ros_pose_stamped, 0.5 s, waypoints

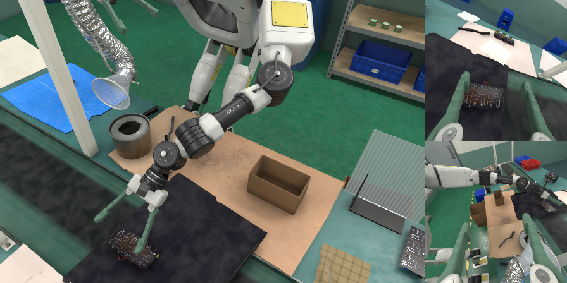R 430 -26 1174, 7 87 -50, 100 -9 -2, 124. L 920 275 859, 80 -14 -59, 0 -97 24, 124. Camera 1142 718 1658, -58 -38 -72, -55 84 0
right_pose: {position: {x: 0.4300, y: -0.0257, z: 1.1736}, orientation: {x: -0.643, y: -0.579, z: -0.365, w: 0.345}}
right_gripper: {position: 0.1240}
left_pose: {position: {x: 0.9199, y: 0.2751, z: 0.8590}, orientation: {x: 0.889, y: 0.054, z: 0.442, w: 0.107}}
left_gripper: {position: 0.1240}

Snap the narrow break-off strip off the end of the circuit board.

left_pose: {position: {x: 0.9516, y: 0.2822, z: 0.8275}, orientation: {x: 0.882, y: 0.057, z: 0.455, w: 0.106}}
